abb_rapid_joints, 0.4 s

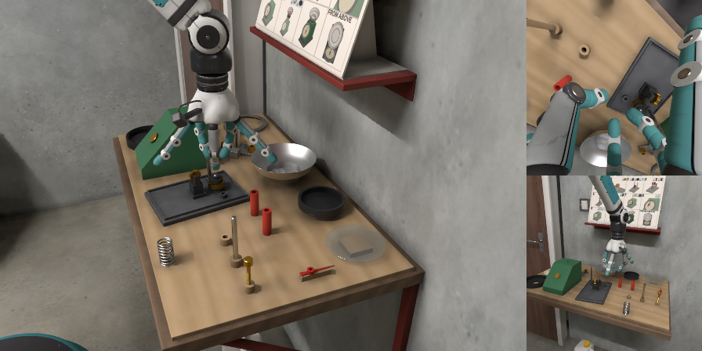R joints 31 52 84 0 45 -92, 581 -317 159, -1 1 -100, 49 87 1, 34, tips 0 -25 146, 111 -36 131, 15 20 147, -15 20 146, -113 -36 129. Torso joints 861. Base. Camera 205 -1087 604, 46 73 -50, 84 -54 -1
MoveAbsJ [31.5,52.1,83.6,0.5,45.3,-92.4], vmax, fine, tool0;
g_MoveTo 34.3;
Set_thumb [0.0,-25.1,146.3];
Set_index [110.6,-35.5,131.4];
Set_middle [14.8,20.4,146.6];
Set_ring [-14.8,20.3,146.5];
Set_little [-112.6,-36.4,129.3];
Set_torso [861.0];
Set_base [0.0,0.0,0.0];

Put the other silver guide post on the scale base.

MoveAbsJ [39.9,56.6,75.6,0.0,48.4,-99.9], vmax, fine, tool0;
Set_thumb [0.0,-24.5,146.7];
Set_index [112.9,-36.3,129.1];
Set_middle [14.8,20.6,146.7];
Set_ring [-14.6,20.1,146.3];
Set_little [-112.8,-36.4,129.1];
